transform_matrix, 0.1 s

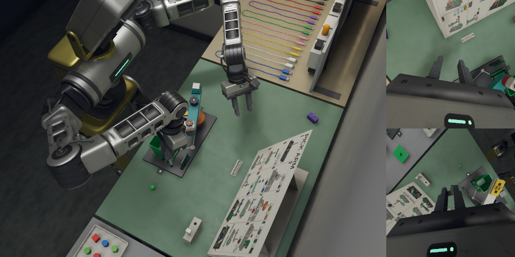R 363 -165 268, -11 -23 -97, -89 46 -1, 15. L 478 136 177, 30 -25 -92, -64 -77 0, 36. Base. Camera 739 -546 1231, -31 43 -85, 88 48 -7
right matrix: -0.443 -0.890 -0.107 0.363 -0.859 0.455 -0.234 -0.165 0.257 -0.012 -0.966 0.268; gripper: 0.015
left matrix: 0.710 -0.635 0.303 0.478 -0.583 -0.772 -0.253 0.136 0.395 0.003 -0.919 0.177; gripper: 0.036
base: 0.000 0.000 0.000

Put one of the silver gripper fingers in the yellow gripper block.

right matrix: -0.577 -0.803 -0.150 0.321 -0.776 0.596 -0.207 -0.132 0.256 -0.003 -0.967 0.285; gripper: 0.000
left matrix: 0.711 -0.601 0.365 0.519 -0.534 -0.799 -0.277 0.171 0.458 0.003 -0.889 0.165
